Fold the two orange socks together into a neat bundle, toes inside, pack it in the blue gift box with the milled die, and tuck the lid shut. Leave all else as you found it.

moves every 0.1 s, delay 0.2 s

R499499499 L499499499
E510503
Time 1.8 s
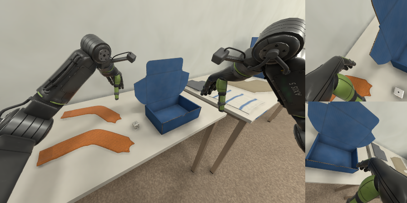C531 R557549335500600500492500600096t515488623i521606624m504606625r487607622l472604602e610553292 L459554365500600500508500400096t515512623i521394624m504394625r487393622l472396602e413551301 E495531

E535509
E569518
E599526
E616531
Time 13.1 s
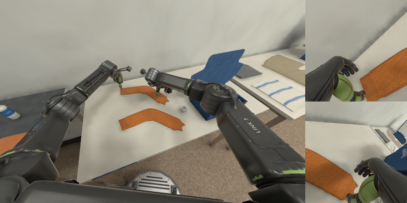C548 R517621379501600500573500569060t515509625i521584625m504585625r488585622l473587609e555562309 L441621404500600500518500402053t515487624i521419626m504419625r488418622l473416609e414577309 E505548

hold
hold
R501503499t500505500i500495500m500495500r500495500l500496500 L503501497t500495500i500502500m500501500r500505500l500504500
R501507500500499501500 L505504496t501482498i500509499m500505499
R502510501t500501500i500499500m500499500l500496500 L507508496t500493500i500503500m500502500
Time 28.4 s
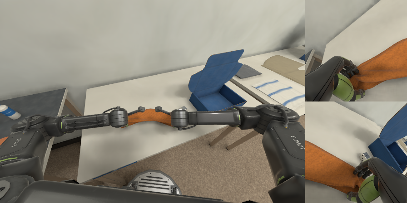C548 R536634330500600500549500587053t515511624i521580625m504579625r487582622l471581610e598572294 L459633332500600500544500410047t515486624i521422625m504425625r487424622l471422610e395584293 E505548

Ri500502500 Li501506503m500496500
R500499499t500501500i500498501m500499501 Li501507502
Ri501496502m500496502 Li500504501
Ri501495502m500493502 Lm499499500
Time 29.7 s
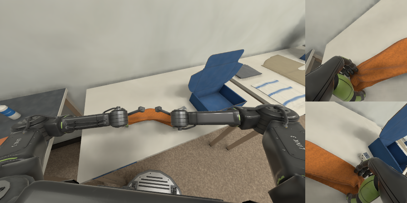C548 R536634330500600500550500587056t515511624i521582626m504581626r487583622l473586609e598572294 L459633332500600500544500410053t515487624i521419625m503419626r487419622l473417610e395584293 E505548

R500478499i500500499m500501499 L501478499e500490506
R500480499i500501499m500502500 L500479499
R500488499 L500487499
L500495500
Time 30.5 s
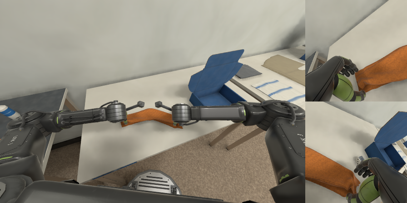C548 R536625330500600500550500587057t515511624i521583625m504583625r487583622l473586609e598567295 L459624332500600500544500410052t515487624i521420625m504420626r487419622l473417610e395581295 E505548

R501497499500496500500t500505500i500495500m500490500r500495500l500494500 L498497499500504500500t500495500i500505500m500506500r500505500l500503500
R501496499500492500500 L495495499500509500500
R502495498501488500500t500505500i500495500m500495500r500495500l500494500 L493492499500513500500t500495500i500505500m500506500r500505500l500503500
R502495497501484500500t500504500i500495500m500498500r500495500l500495500 L492491498500515500500t500496500i500504500r500504500l500503500
R503495498500483500500t500504500i500495500r500495500 L491490499500517500500t500496500l500504500
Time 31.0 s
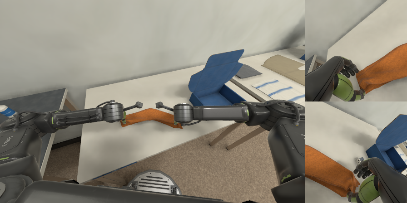C548 R536624330500600500543500590047t515515624i521578625m504574625r487579622l473580609e600566294 L458623331500600500536500407044t515483624i521424625m504425626r487423622l473420610e392579293 E505548

R503495499500483500500t500504500 L491490499500517500500t500498500l500502500
R503496499500483500500t500501500i499500500 L490491499500517500500l500502500
R502497499500483501500t500506500i499498500m500498500 L490492499501517500500
R502497498500483501500t500501500i500499500m500499500 L490492499501517500500
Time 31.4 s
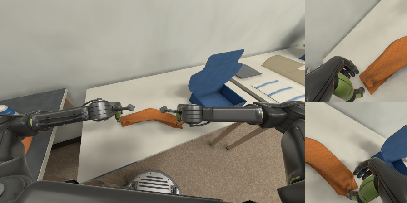C548 R537623329500600500518500598039t515519624i521573625m504574625r487574622l473576609e606563290 L454620332500600500512500401037t515479624i521427625m504427626r487427622l473423610e384573286 E505548

R502498498500483500500t500505499i500497500m500498500 L491493499500517500500
R501498499500483500500t500499500i500501500m500501500 L491493499499517500500
R501499499500483500500 L491494499500516500500
R501499499501483500500 L491495499500516499500
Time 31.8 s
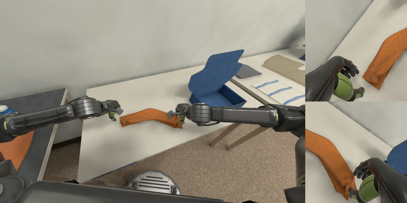C548 R537622329500600500496500600035t515522624i521572625m504572625r487574622l472576609e612560285 L450617332499600501489500401037t515479624i521427625m504427626r487427622l473424610e376566277 E505548

R501499499500483501500 L491495499500517499500
R501499499500483501500 L491495499500517500500
R501499499501483501500 L492495498500517500500
R501500499501483501500 L492496498500517500500
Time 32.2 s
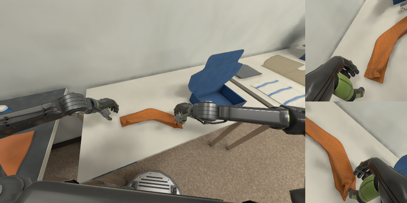C548 R538622329500600500467500595037t515521624i521573625m504573625r487574622l472576609e616558280 L445615331500600500462500408037t515479624i521427625m504427626r487427622l473424610e372561269 E505548

R501502499501483501500t500499500 L492496498500517500500
R501503499501483501500 L492496498500517500500
R501503499501483501500 L492496498500517500500
R501503500501484501500 L492497498500517500500
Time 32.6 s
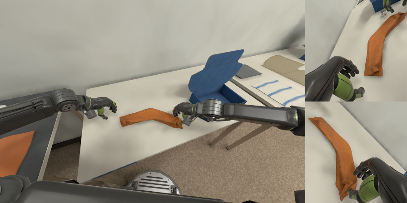C548 R538623329498600501444498583037t515521624i521573625m504573625r487574622l473576609e619556277 L442614331500600500440500420037t515479624i521427625m504427626r487427622l473424610e369558264 E505548

R501503500501483501500 L493497498501517500500
R501504499501483501500e499489503 L492497499501517500500
R498505497501483501500e493479509 L492497499500516500500e500501500
R489505494500485502500e481461521 L495497498500512500500e500498502
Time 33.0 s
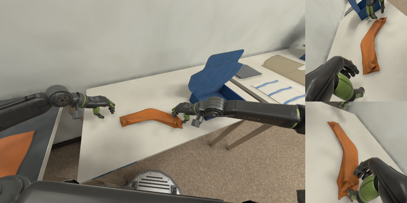C548 R538624329497600502425496566038t515521624i521573625m504573625r487574622l472576609e620554276 L438613331500600500422500438037t515479624i521427625m504427626r487427622l473424610e369556261 E505548

R490503495500491502500e469443527 L497498498500507500500
R506500501501498499500e465438521 L497499499500505500500
R513498503e478460509 L498499498500505500500
R508499501501500499500e491486503 L499498498500505500500
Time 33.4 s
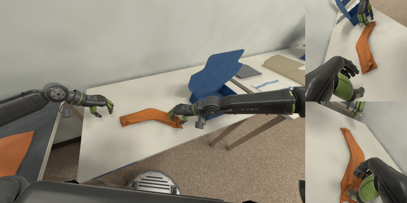C548 R535626328494600502415494552038t515521624i521573625m504573625r487574622l473576609e612538283 L436612330500600500413500451037t515479624i521427625m504427626r487427622l473424610e369555261 E505548

Re498499501 L500498498500505501500
R500500498 L499498499500506501500
R499500498500499500500 L497499499500506500500
R499500498 L498499499
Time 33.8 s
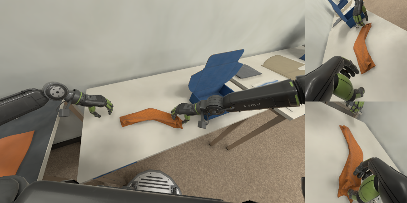C548 R538626329496600503415495552038t515521624i521573625m504573625r487574622l473576609e607528286 L436612330500600500410500457037t515479624i521427625m504427626r487427622l473424610e369556262 E505548

hold
hold
hold
R500500499500501500500
R500501499500504499500
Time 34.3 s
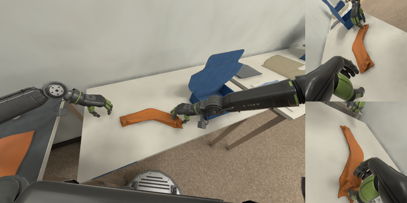C548 R538626329496600503414495552038t515521624i521573625m504573625r487574622l473576609e607528286 L435612330500600500408500462037t515479624i521427625m504427626r487427622l473424610e369556262 E505548

R500503500499507499500
R502505501500508500500
R502508501500508500500
R502511500500508499500
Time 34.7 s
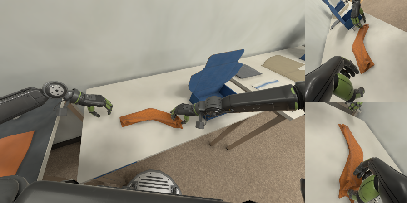C548 R537627329497600502417496556038t515521624i521573625m504573625r487574622l473576609e611534284 L435612330500600500408500462037t515479624i521427625m504427626r487427622l473424610e369556262 E505548

R501511500
R501510499
R501506499
hold
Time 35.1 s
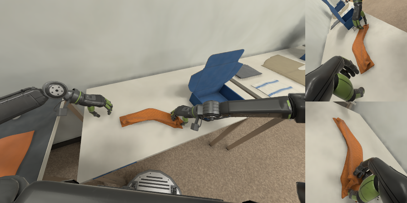C548 R538632330498600502423497564038t515521624i521573625m504573625r487574622l473576609e614544283 L435612330500600500408500462037t515479624i521427625m504427626r487427622l473424610e369556262 E505548

hold
hold
R500502500500496501500
R500504501499492501500
R501503501
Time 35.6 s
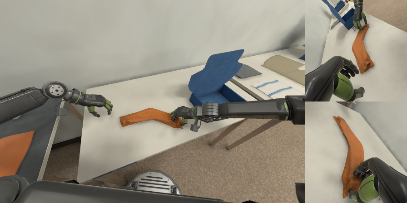C548 R538633330498600503423497564038t515521624i521573625m504573625r487574622l473576609e614545283 L435612330500600500408500462037t515479624i521427625m504427626r487427622l473424610e369556262 E505548

R501503500500498500500t499500500i501500501
hold
Rm499501501
Rt499505500i500495500m500497501r500494500l500494500
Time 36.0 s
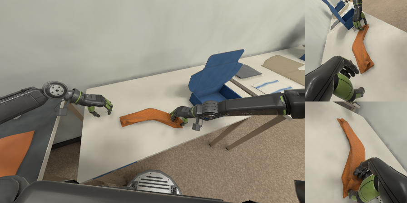C548 R538634330497600502419496558037t516520624i521572625m504572625r487573622l473576609e611541286 L435612330500600500408500462037t515479624i521427625m504427626r487427622l473424610e369556263 E505548

R500503500i500494500m500496501
R498503500i500494500m500495500r500494500l500495500
R497503500t500504500i500494500m500495500r500494500l500495500
R497503500t500504500i500494500m500495500r500494500l500495500
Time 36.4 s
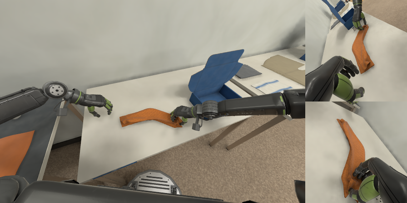C548 R537634331496600503419495558032t515523624i521569626m504570625r487569622l472571609e611541286 L435612330500600500408500462037t515479624i521427625m504427626r487427622l473424610e369556262 E505548

R497503501i500494500m500496500r500494500l500495500
R497503501t500504500i500494500m500496500r500494500l500495500
R498503500t500504500i500495500m500496501r500494500l500495500
R499503499t500505500i500495500m500497501r500494500l500495500
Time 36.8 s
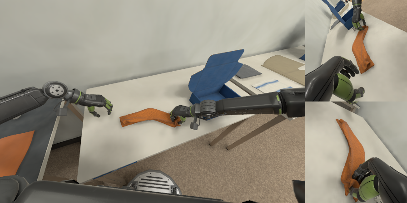C548 R535634332496600503419495558020t515527624i521562625m504562625r487562622l472565609e610541287 L435612330500600500408500462037t515479624i521427625m504427626r487427622l473424610e369556262 E505548

R500503499t500505500i500495500m500496501r500494499l500495500
Rt500505500i500495500m500496500r500494499l500495500
Rt500506500i500495500m500495500r500494500l500495500
R502504498t500507500i500494499m500495500r500495500l501495500
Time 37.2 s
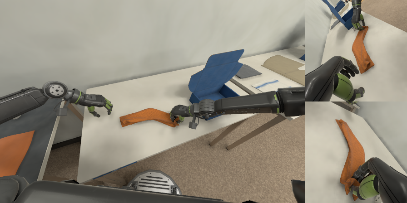C548 R534634332496600503419496558010t515531625i521555626m504557625r487554622l472559609e609542288 L435612330500600500408500462037t515479624i521427625m504427626r487427622l473424610e369556262 E505548

Rt500508499i500494498m500495500r500496500l501495500
Rt500504499i500497499m500495500l500495500
Rt500507498m500499499l500496500
Rt500511497i500495499m500499499
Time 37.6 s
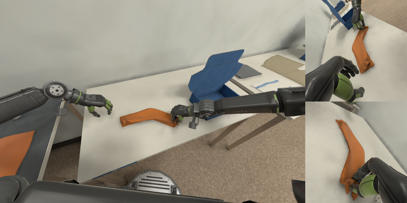C548 R534633333496600503419495558004t515534626i521551626m504552626r487548622l473552609e609542288 L435612330500600500408500462037t515479624i521427625m504427626r487427622l473424610e369556262 E505548

R502504498t500516495i499493497m500498498
R502500498499500499500i499492497
R501495499
R498488500499500499500
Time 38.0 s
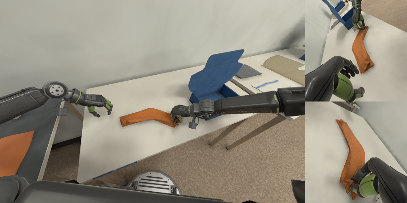C548 R534634332497600502419496558002t515534625i521550625m504552625r487547622l472549609e609542288 L435612330500600500408500462037t515479624i521427625m504427626r487427622l473424610e369556262 E505548

R496482501499500498500
R494480501498500498500
R492482501498500498500
R491483502499500498500e493492503
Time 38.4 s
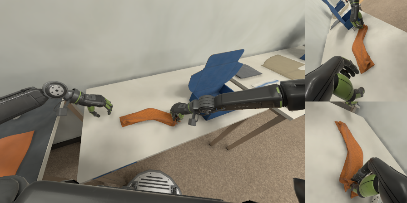C548 R533628333499600501419499558001t515535625i521550625m504552625r487547622l472549609e607536289 L435612330500600500408500462037t515479624i521427625m504427626r487427622l473424610e369556262 E505548

R490484503499500498500e500502501
R490485504499500498500e499504502
R489485504499500498500e496503504
R486487504499500499500e494505506
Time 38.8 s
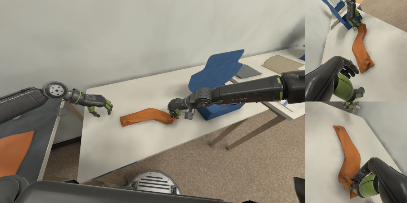C548 R529622334502600498419503558001t515535625i521550625m504552625r487547622l472549609e604531290 L435612330500600500408500462037t515479624i521427625m504427626r487427622l473424610e369556262 E505548

R485489504499500499500e490501508
R484491504499500498500e487497509
R484491505499500498500e484496510
R484492505499500499500e484496509
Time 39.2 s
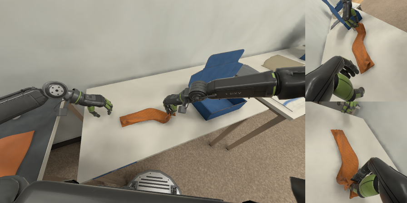C548 R523617336505600496419506558001t515535625i521550625m504552625r487547622l472549609e601532292 L435612330500600500408500462037t515479624i521427625m504427626r487427622l473424610e369556262 E505548

R484492505499500499500
R485494504
R487495503500500499500
R490497502
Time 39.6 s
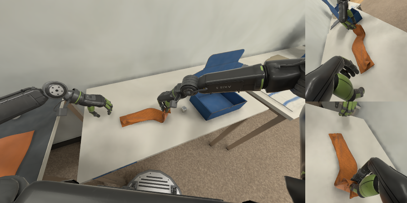C548 R516613339507600495419509558001t515535625i521550625m504552625r487547622l472549609e594530296 L435612330500600500408500462037t515479624i521427625m504427626r487427622l473424610e369556262 E505548

R493498502499500499500
R496499500
hold
hold
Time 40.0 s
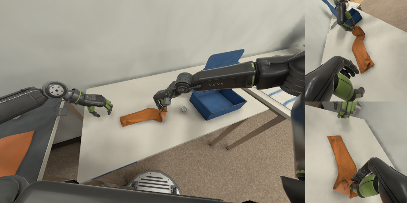C548 R512613340508599493419511558001t515535625i521550625m504552625r487547622l472549609e590530299 L435612330500600500408500462037t515479624i521427625m504427626r487427622l473424610e369556262 E505548

hold
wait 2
R497500500
R492501501
R487502501499499499500
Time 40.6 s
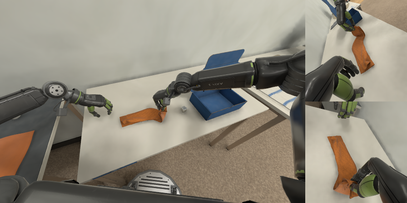C548 R511613340508599493419511558001t515535625i521550625m504552625r487547622l472549609e589530299 L435612330500600500408500462037t515479624i521427625m504427626r487427622l473424610e369556262 E505548

R484503502499499498500
R482505502499499498500
R482506502499499498500
R484508502499499498500
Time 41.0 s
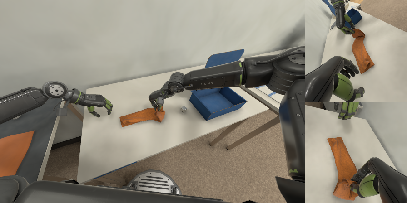C548 R505614341510599492419513557001t515535625i521550625m504552625r487547622l472549609e584531302 L435612330500600500408500462037t515479624i521427625m504427626r487427622l473424610e369556262 E505548

R485509502499499498500
R485510502499499498500e484517508
R487512502499500498500e484519508
R489514501499500498500
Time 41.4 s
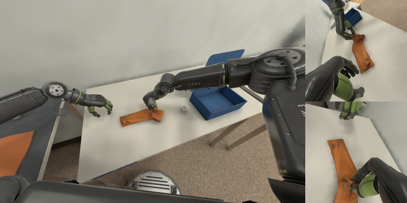C548 R498618342514599490418517555001t515535625i521550625m504552625r487547622l472549609e576534305 L435612330500600500408500462037t515479624i521427625m504427626r487427622l473424610e369556262 E505548

R491515501499499498500
R493516500498499498500
R495514500499500498500
R497511500500500498500
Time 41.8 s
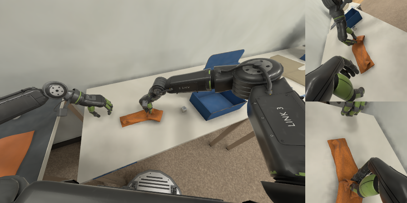C548 R493625343517598488418521554001t515535625i521550625m504552625r487547622l472549609e569541308 L435612330500600500408500462037t515479624i521427625m504427626r487427622l473424610e369556262 E505548

R499508499500500499500
R501504499
R501501499500500500500
hold
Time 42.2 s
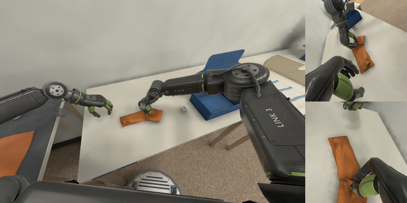C548 R492630343520597487419524554001t515535625i521550625m504552625r487547622l472549609e566545309 L435612330500600500408500462037t515479624i521427625m504427626r487427622l473424610e370556262 E505548

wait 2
Ri500494498
Rt501509497i500500499m500502500r500505501l499505501
Rt500499499i500511502m500510501r500511500l499512501
Rt500492499i500515500m500513500r499518500l500518500
Rt500490499i500517499m500513500r500514500
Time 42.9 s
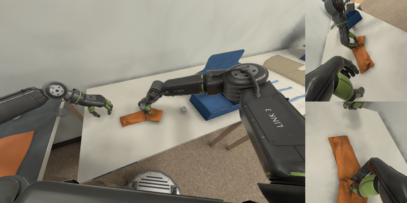C548 R492630343520597487419524554002t515536625i521551626m504553625r487549622l472552610e565545309 L435612330500600500408500462037t515479624i521427625m504427626r487427622l473424610e369556262 E505548

Rt500492500m500507500r501509500l501506499
Ri500505499r501505500l501504499
Rl500503500
hold
